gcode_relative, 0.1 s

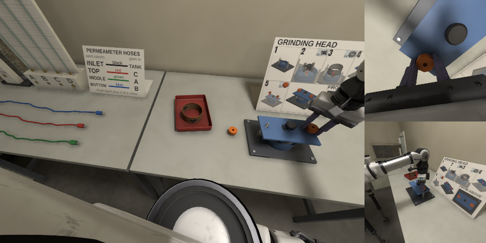R 642 -323 97, 0 0 -100, 44 90 0, 32. Base. Camera 242 22 489, 59 18 -78, 29 -96 0

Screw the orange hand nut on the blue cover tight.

G91 G1 X0.9 Y0.2 Z0.0 A0.0 B0.0 C-8.0 S0.2
